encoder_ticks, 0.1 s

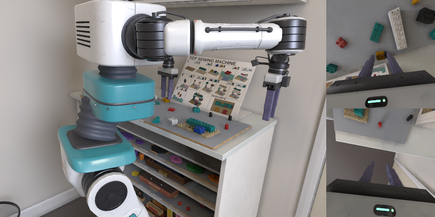R joints 95 34 -101 72 -83 83 -71, 565 -227 104, 0 1 -100, 95 32 0, 44. L joints 94 62 -109 95 -89 74 -142, 467 365 41, 0 0 -100, -10 100 0, 48. Torso joints 353. Base. Camera -243 -771 395, 50 81 -30, 86 -51 5
3128,2431,895,2872,1103,2991,1240,44,3113,2749,809,3126,1030,2894,437,48,353,0,0,2048

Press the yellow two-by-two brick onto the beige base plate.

3121,2411,897,2807,1107,2994,1237,44,3101,2746,807,3122,1024,2880,437,48,353,0,0,2048
